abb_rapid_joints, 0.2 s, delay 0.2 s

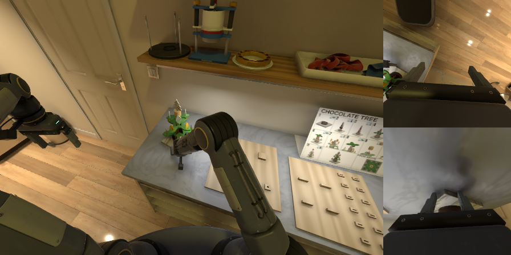R joints -36 69 -14 87 -69 18 88, 576 46 879, 51 4 -86, -8 100 0, 52. L joints 4 11 -26 79 -13 82 -28, 399 464 1188, 0 0 -100, 0 100 0, 110. Torso joints 595. Base. Camera 53 0 1611, 70 -2 -71, -3 -100 0
T_ROB_R: MoveAbsJ [-35.8,68.5,-13.8,86.8,-68.9,18.1,88.1], vmax, fine, tool0;
T_ROB_R: g_MoveTo 52.3;
T_ROB_L: MoveAbsJ [3.5,11.1,-25.7,78.6,-13.0,81.9,-27.7], vmax, fine, tool0;
T_ROB_L: g_MoveTo 110.0;
Set_torso [595.4];
Set_base [0.0,0.0,0.0];

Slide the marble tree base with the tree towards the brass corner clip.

T_ROB_R: MoveAbsJ [-33.6,69.1,-12.3,84.2,-67.9,19.3,85.1], vmax, fine, tool0;
T_ROB_R: g_MoveTo 51.7;
Set_base [0.0,0.1,0.0];
